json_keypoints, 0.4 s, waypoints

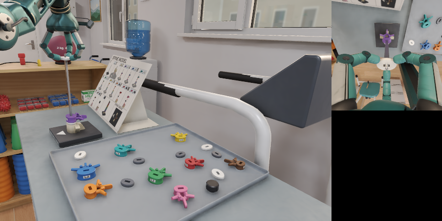R 447 392 1140, 0 0 -100, -44 -90 0, 34, tips 0 -26 136, 22 13 136, -22 13 136. Base. Camera 272 -439 1231, 55 77 -31, 82 -57 4
{"arm": {"points": [446.4, 391.3, 1259.9, 458.5, 416.3, 1140.0, 434.8, 367.3, 1139.8], "thumb": [0.0, -25.8, 135.6], "index": [21.7, 12.5, 136.4], "middle": [-22.1, 12.7, 136.2]}, "base": [0.0, 0.0, 0.000]}

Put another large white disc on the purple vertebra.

{"arm": {"points": [446.4, 391.6, 1252.8, 457.9, 415.4, 1133.0, 435.5, 369.1, 1132.7], "thumb": [0.0, -24.9, 135.0], "index": [20.8, 10.6, 135.0], "middle": [-21.0, 10.7, 135.7]}, "base": [0.0, 0.0, 0.001]}
